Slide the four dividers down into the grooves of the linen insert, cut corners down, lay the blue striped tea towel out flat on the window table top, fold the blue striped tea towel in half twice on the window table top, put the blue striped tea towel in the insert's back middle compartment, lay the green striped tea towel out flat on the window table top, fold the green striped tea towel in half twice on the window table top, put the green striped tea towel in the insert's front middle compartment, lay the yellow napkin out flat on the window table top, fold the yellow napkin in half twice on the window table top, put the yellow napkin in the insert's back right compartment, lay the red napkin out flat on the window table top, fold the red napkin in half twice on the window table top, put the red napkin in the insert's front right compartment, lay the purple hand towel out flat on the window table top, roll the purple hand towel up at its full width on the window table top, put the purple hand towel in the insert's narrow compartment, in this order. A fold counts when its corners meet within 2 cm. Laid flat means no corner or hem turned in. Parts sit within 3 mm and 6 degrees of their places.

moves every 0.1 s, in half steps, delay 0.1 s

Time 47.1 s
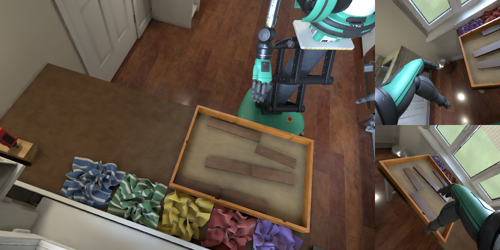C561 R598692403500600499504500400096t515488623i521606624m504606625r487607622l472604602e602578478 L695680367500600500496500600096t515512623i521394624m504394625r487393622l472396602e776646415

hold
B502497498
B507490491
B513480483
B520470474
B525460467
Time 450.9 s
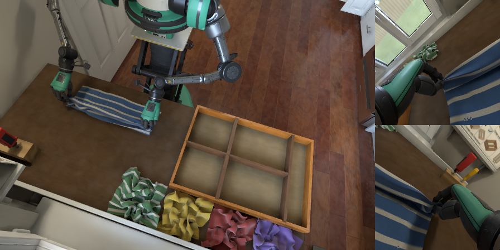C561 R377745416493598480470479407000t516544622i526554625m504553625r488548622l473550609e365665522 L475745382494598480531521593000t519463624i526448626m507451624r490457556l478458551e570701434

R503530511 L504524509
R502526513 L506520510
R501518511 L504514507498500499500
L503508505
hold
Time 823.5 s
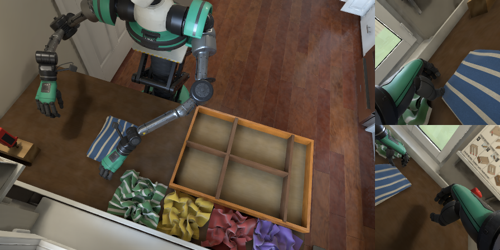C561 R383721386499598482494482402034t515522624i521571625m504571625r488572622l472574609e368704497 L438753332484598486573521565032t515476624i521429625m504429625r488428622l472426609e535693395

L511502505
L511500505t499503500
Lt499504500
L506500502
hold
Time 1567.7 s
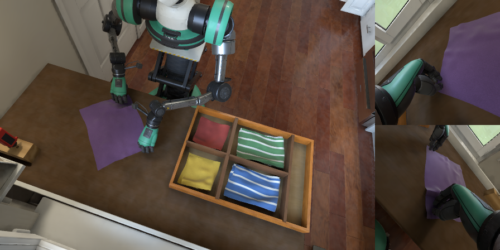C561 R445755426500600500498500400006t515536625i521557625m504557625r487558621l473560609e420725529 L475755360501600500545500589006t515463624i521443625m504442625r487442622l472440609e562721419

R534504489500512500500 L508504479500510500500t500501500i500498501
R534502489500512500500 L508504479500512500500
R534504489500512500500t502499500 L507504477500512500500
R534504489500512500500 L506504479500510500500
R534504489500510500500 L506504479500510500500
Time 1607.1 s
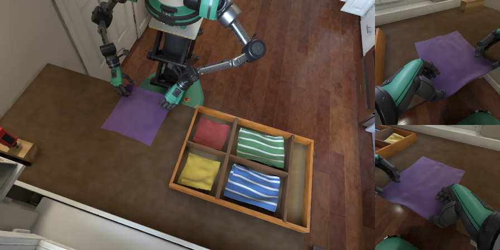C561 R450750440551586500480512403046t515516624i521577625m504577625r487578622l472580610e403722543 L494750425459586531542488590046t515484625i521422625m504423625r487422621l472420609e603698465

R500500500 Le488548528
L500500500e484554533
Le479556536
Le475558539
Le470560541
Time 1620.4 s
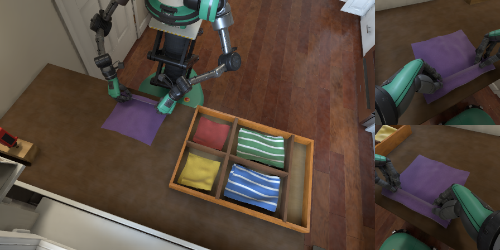C561 R449751427555582514481529406000t515537625i521552626m504549626r488555621l473549609e405720524 L486750414463582544541472587000t515462626i522447626m504449627r487454621l472451609e579721468

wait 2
L500500500
Rm500497499r500501500l500501501
Rt500500499i500503501m500506501r499507501l497508502 L500498500498500501500t501494497i499500499m500498498r499491502l497492502
R500498500496502501500t500486500i500516501m500521501r500513501l497520503 L500496500496500501500t500512499i499486501m500484499r499480502l497480503
R502496501493502502500t500475500i500526500m500530500r500524500l500531500 L500496500493500502500t500526500i499475500m500475500r498466502l500468500
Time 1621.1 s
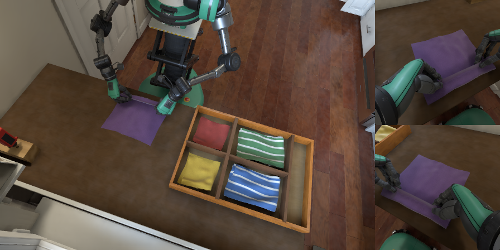C561 R449751426556582514481529406000t515537625i521553626m503550626r488558621l472551610e405720524 L486751413463582544541472587000t515462625i522447626m504448627r487451621l471449610e579721467

R502496501491500504500t500477499i500524498m501521499 L500496500493500502500t500527500i500473500m500474500r500477500
R500496500491500504500t500487499i500515498m501513499l502511498 L501496498491500504500t500516499i500484498r502490499
R500496500491500502500m500506499r500504500l501506498 L499496498491500504500t500506499r502493498l502495499
R500496500491500502500l501504499 L498496499491500504500r501495499
R502496501491500504500i500501500 L500496500491500502500
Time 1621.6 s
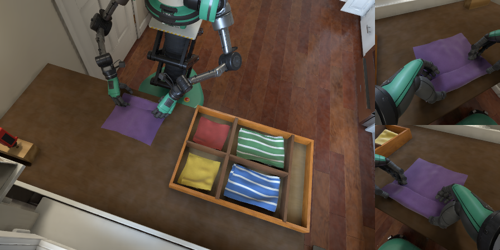C561 R449750426554584507479521404055t515512624i521581625m504581625r488582622l472583609e404721527 L486750413461584537542480589055t515488624i521418625m504418626r488419622l472416610e581721469

R502496501491500504500m500501500 L500496500491500502500
R500496500491500504500 L500496500493500504500
R500496500493500502500 L500498500493500502500
R500498500496500501500 L500498500495500503500
L500498500498500501500
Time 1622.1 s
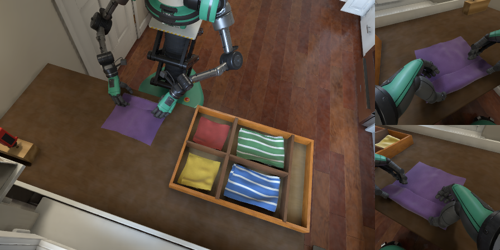C561 R449750425551586501479514403056t515511624i521582625m504582625r488583622l473585609e404721529 L486749412459586532542487590056t515489624i521418625m504418626r488417622l473415609e582722471

R500500500 L500500500
hold
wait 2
R503498503497500503500t500495500i500506500m500505500r500506500l500505500 L499498504496500499500t500505500i500495500m500495499r500495500l500495500
R504496507494498507500t500489500i500511500m500511500r500511500l500507499 L500496508492502498500t500510500i500489500m500489499r500490500l500490498
R506496510490498512500t500484500i500513500m500515500r500514500l500510497 L501496513487502496500t500515500i500487500m500485499r500486500l500488496
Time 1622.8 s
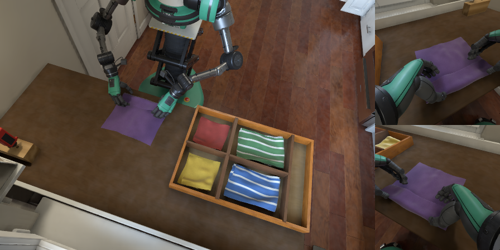C561 R449749425551586500479512403058t515510624i521584625m504584625r488584622l472587609e404721530 L485749412459586530542489590058t515490624i521417625m504417626r488416622l473413610e582722471

R507494512489496516500t500484499i500513500m500517500r500515500l500512495 L502494515483502495500t500515500i500484500m500483500r500485500l500491496
R510492515487496517500t500487499i500510500m500513500r500513500 L503492518479504494500t500513498i500487499m500486500r500486500l499490495
R510492517486496519500l500507496 L503490519477504493500
R512494518486496519500i500504499l499505497 L500492523477504493500t500504499
R512494518484496518500l499504498 L498494522477504493500
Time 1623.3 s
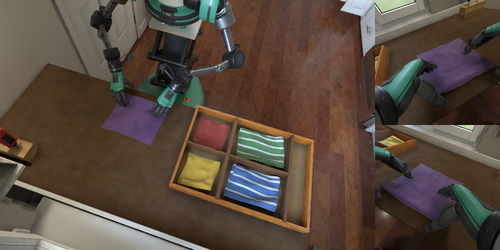C561 R451748428539592492481499402096t515489623i521603625m504605626r487606622l473600604e403721534 L486748416464592517544501590096t515510623i521395624m503394625r488394622l472397603e586722474

R512494518484496518500 L500494521477504492500
R510494517484496520500 L501494519477504492500
R512496518486496521500 L500496521477504493500
R512500518486498521500 L500500521474502495500e514500516
R510502515484498518500 L503502519474502495500e513502518
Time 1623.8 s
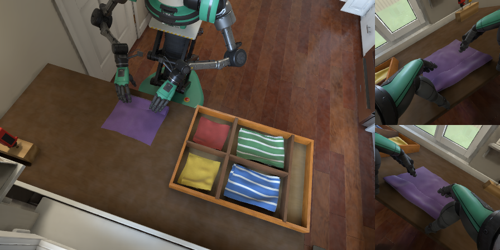C561 R453747432523595480486483402096t515488623i521605624m504606625r487607622l472604602e403722539 L486746421470595498548517586096t515513623i521394624m503393625r488393622l472396602e589723478

R511504513482498518500 L501504519474500495500e508506523
R511506513482500518500 L501506519476500495500e505510526
R511506513482502518500 L499506518476500495500
R510510515482500518500 L501510517476500495500
R508512515484500518500 L502512515476500495500
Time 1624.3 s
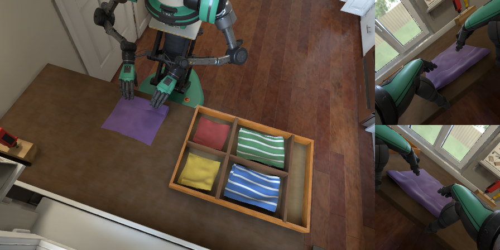C561 R455748436505593464491465407096t515488623i521605624m504606625r487607622l472604602e406725547 L487747425475593475549535580096t515513623i521394624m503393625r488393622l472396602e591725486

R500526515488500513500 L507526510482500497500
R493536509493500509500e502498521 L511538505488500497500
R488540505e498496516 L513540499
R491534504e499498512 L511532497
R493526504500500500500e501500511 L509524496
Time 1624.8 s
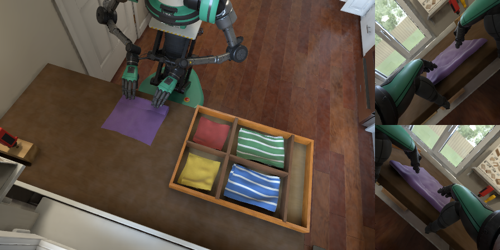C561 R454756438497590457495457410096t515488623i521605624m504606625r487607622l472604602e407725552 L489755426477590464550543575096t515513623i521394624m503393625r488393622l472396602e593726491

R495514503e500500506 L505514497
R496508501e499500504 L502508499
hold
R500500500
hold
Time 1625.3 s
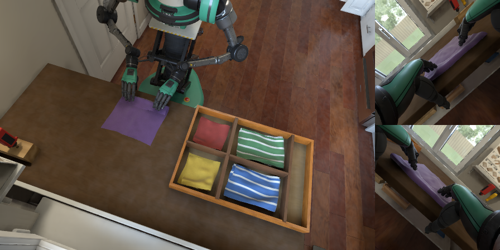C561 R453759438497590457495457410096t515488623i521605624m504606625r487607622l472604602e407725553 L490758426477591464550543575096t515513623i521394624m503393625r488393622l472396602e594726492

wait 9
R500500500 L500500500
hold
R501502498 L500502500
hold
R501502498 L498502499
R500502500 L499502498
R500502500
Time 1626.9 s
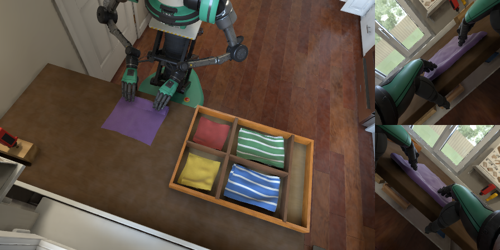C561 R453759438497590457495457410096t515488623i521605624m504606625r487607622l472604602e408725553 L490758426477591464550543575096t515513623i521394624m503393625r488393622l472396602e593726492

R500502500 L500502500
R501502502 L501502504
R502502507 L502504507
R503502511 L505502512
R504502516 L506502514
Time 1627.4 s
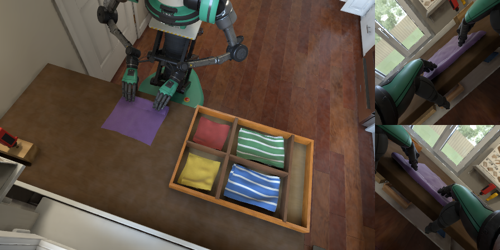C561 R453760439497590457495457410096t515488623i521605624m504606625r487607622l472604602e408726553 L490759426477591464550543575096t515513623i521394624m503393625r488393622l472396602e593726492

R507502519 L505502518
R507502521 L505502520
R507502521 L506502523
R507502521 L507502521
R509502521 L507502521
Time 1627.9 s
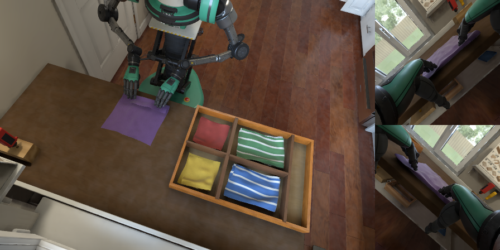C561 R455761444497590457495457410096t515488623i521605624m504606625r487607622l472604602e408725557 L491760431477590464550543575096t515513623i521394624m503393625r488393622l472396602e595725496

R507502521 L507502521
R507502521 L508502523
R507502521 L507502521
R507502519 L505502518
R506502514 L504502514
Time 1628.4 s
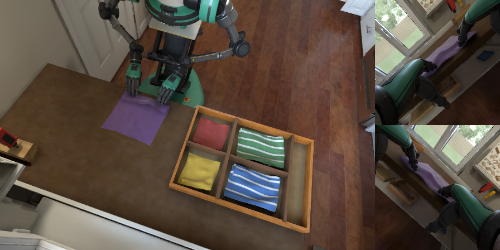C561 R457761449497590457495457410096t515488623i521605624m504606625r487607622l472604602e409724562 L493760437477590464550543575096t515513623i521394624m503393625r488393622l472396602e598725500

R504502509 L503502511
R503502505 L502502507
hold
hold
R499500502
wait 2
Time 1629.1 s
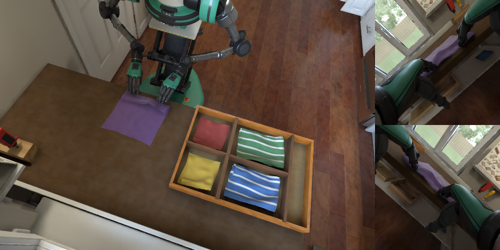C561 R457762451497590457495457410096t515488623i521605624m504606625r487607622l472604602e409724563 L494761439477591464550543575096t515513623i521394624m503393625r488393622l472396602e599724502

hold
hold
hold
hold
hold
hold
hold
hold
hold
Rm501500500
hold
hold
hold
Rm499500500
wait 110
R501492498 L500492500
R499484496 L499486498
R495480488 L496482486499500502500
R491484481 L493486479
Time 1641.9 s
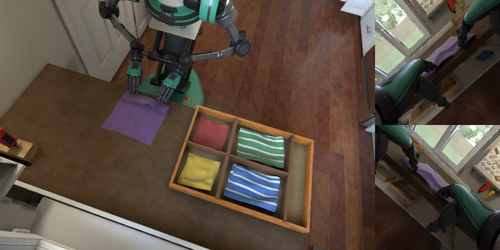C561 R457760450497590457495457410096t515488623i521605624m504607625r487607622l472604602e409724563 L494759438477590464550543575096t515513623i521394624m503393625r488393622l472396602e599724501

R490494478 L493496475
R491506479 L494506477
R496512486 L496512484
R500514494 L498512493
L501508498
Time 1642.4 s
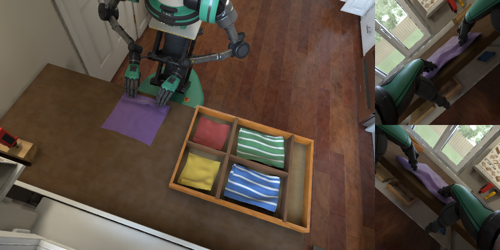C561 R455760446497590457495457410096t515488623i521605624m504607625r487607622l472604602e409725559 L492760433476590464550543575096t515513623i521394624m503393625r488393622l472396602e597725498

L500502500
hold
R498500499500502500500
hold
hold
hold
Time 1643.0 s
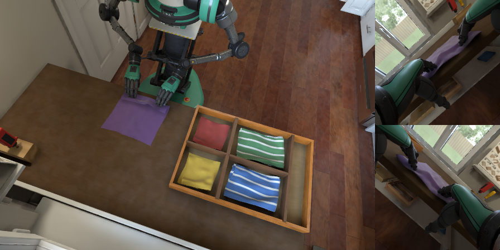C561 R455761446497590457494457410096t515488623i521605624m504607625r487607622l472604602e409725559 L492760433476590464550543575096t515513623i521394624m503393625r488393622l472396602e596725498

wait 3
L500500500
R500502500 L500502500
hold
R500504500 L499502498
R501504498 L499504498
hold
R501504498 L500502500
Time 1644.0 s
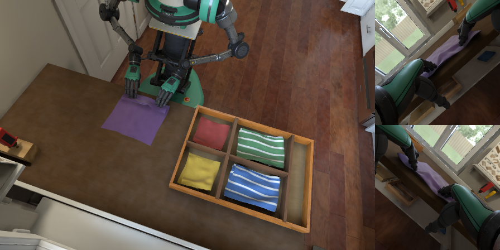C561 R455762445497590457494457410096t515488623i521605624m504607625r487607622l472604602e410725559 L492761433476590464550543575096t515513623i521394624m503393625r488393622l472396602e596726498

Rm501499500 L500502500
R500502500 L499504498m501501500
L499504498
Lm501501501
Rm500498501
hold
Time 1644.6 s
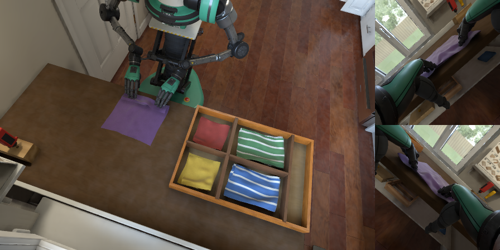C561 R455762445497590457494457410096t515488623i521606624m504607625r487607622l472604602e410726559 L492761432476590463550544575096t515512623i521394624m504393625r488393622l472396602e596726499

Ri499500500
Rm500497500
L500504500m500502500
hold
R501504498
Rm501497501
R500502500i500499500 Lm500503501
Ri501499500
Rm500496501 L501504498
hold
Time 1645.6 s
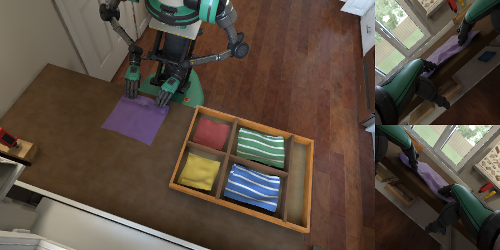C561 R455762445497590457494457410096t515488623i521606624m504607625r487607622l472604602e410726559 L492762432476590463550544575096t515512623i521394624m504393625r488393622l472396602e596726499

R500504500 Li500501500m500503501
hold
Lm500503501
hold
Rm500495501
Li500498499
Ri500498500
Ri500497501m500495502
Ri500496501 Li500497499m500502500
Ri499494502
Ri499493502
Ri499493502
R500504500i500492502 L500504500
Ri500491502m501496500
Ri500491502
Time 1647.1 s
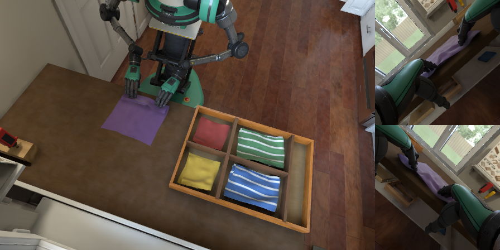C561 R455762445497590456494456410096t515488623i521602625m504605626r487607622l472604602e410726560 L492762432476590463550544575096t515512623i521394624m504393625r488393622l472396602e596726499

Ri500491502 Lm500503501
Ri500490502m500498500
Rm500499500
hold
R499506502m500501500
Lm500504501
hold
Rm500501500
Rm500502499
hold
R499504502i499491502m500501500 L500506500i501500500
R501506504 L501506502
R502506507 L502506507
R503508511 L505506512i500499499
R502508513 L506506514
